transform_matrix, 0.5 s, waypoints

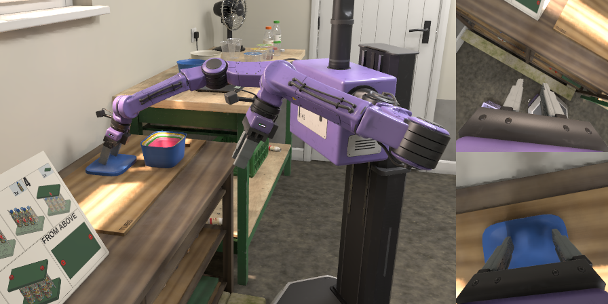R 719 -420 779, 36 -20 -91, -50 -87 0, 79. L 436 248 985, 41 -9 -91, -21 -98 0, 37. Base. Camera 774 1290 1411, -27 -90 -35, -96 29 -1
right matrix: 0.791 -0.497 0.356 0.719 -0.453 -0.868 -0.204 -0.420 0.410 0.000 -0.912 0.779; gripper: 0.079
left matrix: 0.885 -0.213 0.414 0.436 -0.192 -0.977 -0.091 0.248 0.424 0.001 -0.906 0.985; gripper: 0.037
base: 0.000 0.000 0.000

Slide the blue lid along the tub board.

right matrix: 0.793 -0.497 0.353 0.728 -0.454 -0.868 -0.202 -0.391 0.407 0.000 -0.914 0.776
left matrix: 0.886 -0.212 0.413 0.437 -0.192 -0.977 -0.091 0.248 0.423 0.001 -0.906 0.984
